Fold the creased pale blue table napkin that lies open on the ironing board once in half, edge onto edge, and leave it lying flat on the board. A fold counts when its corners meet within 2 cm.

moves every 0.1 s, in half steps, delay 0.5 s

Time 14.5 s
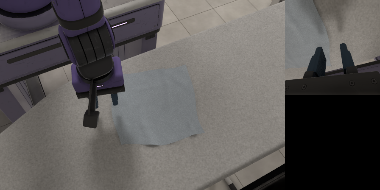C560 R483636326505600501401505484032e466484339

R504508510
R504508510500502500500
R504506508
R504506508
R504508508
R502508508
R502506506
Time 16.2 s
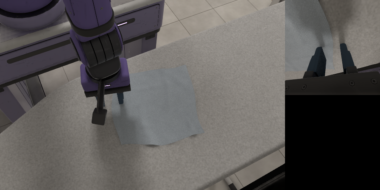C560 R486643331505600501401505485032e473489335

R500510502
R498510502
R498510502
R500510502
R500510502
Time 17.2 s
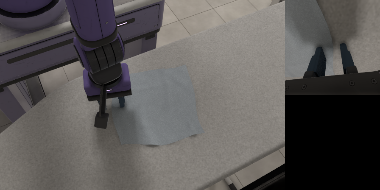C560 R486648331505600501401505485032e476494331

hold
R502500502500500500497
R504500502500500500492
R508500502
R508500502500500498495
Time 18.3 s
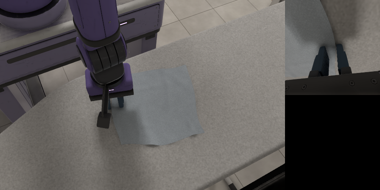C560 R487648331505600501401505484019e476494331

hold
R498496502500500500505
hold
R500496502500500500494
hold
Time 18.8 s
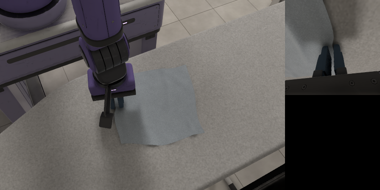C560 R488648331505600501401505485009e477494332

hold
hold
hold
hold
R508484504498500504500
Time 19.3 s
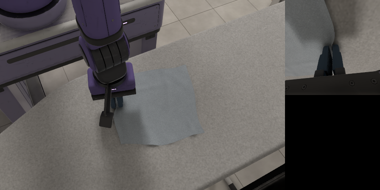C560 R488647332505600501401505485002e477493332

R520472506496500510500
R534472508496500516500
R542478508496500518500
R552480510496500516500e565498590
R560486512496500514500
R564494512498500510500
R566500514498500506500
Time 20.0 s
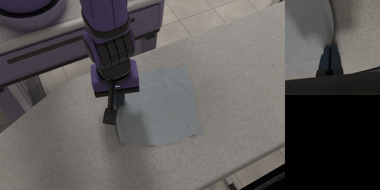C560 R491644332502600500401502485001e481491340

R566506512498500506500
R568508512498500506500
R568508512500500506500
R566508514498500510500
R562510512498500512500
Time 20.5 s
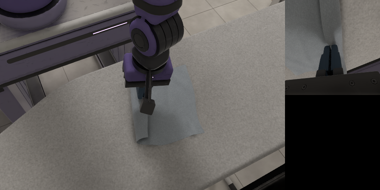C560 R505640334488599498402488485001e497491361

R556510512498500514500
R546508508498500514500
R536506508498500512500
R524504504498500508500
R510502502
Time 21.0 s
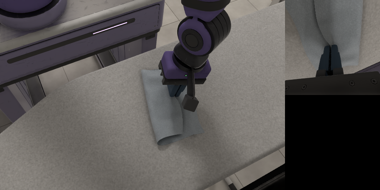C560 R524643337481598497403481485001e510498372

R500500502
hold
hold
R498498502500500500514
hold
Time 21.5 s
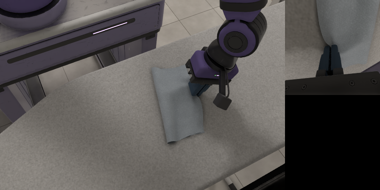C560 R536645339470595495406470486001e519506380

hold
R498498500
R500494500500500500508
R502486502
R506474502500500500517
R508460502
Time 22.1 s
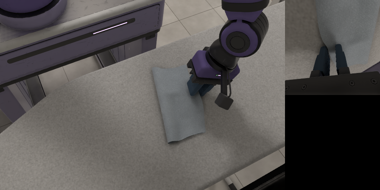C560 R536645339470595495406470486015e519506380

R512442504500500496540
R514420504502500486540
R510410504502500480532
R506416502504500478500
R504438502504500482500
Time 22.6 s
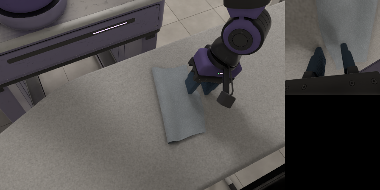C560 R537643339470595495406469486040e518505381

R502468500
hold
hold
R498498502
hold
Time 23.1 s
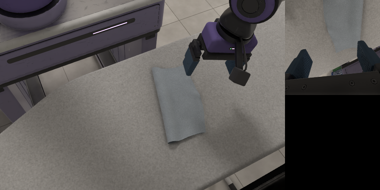C560 R540623340482598497403482485094e503490382

hold
R498498502
hold
hold
hold
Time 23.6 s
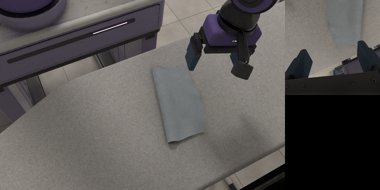C560 R541619339486599498402486485094e499487382

hold
hold
hold
hold
hold
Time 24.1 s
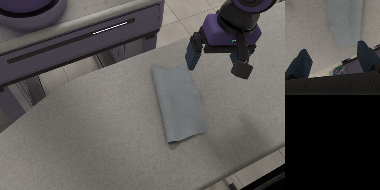C560 R541619340486599498402486485094e499487382

done
